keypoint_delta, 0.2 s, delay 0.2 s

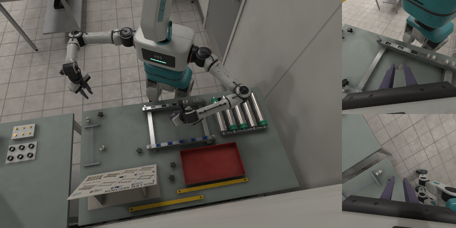R -538 1111 675, 0 100 0, 49 0 87, 30. L 3 1157 552, -37 82 44, 76 0 65, 29. Base. Camera 2127, -1 90 43, 100 1 0

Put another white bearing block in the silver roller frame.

R500500500500501500500501500 L412507569545500503581500559 B500500500
